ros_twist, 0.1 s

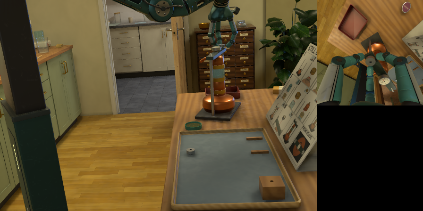R 649 -53 258, 0 0 -100, -43 -90 1, 35, tips 0 -25 152, 23 13 152, -22 13 152. Base. Camera -284 -1184 484, 46 83 -30, 86 -50 -9

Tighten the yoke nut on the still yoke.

twist: {linear: {x: 0.005, y: 0.004, z: 0.005}, angular: {x: 0.03, y: 0.01, z: 1.51}}
gripper: {position: 0.035}
thumb: {thumb_x: 0.000, thumb_y: 0.000, thumb_z: 0.000}
index: {index_x: 0.000, index_y: 0.000, index_z: 0.000}
middle: {middle_x: 0.000, middle_y: 0.000, middle_z: 0.000}
cmd_vel: {linear: {x: 0.000, y: 0.000}, angular: {z: 0.00}}
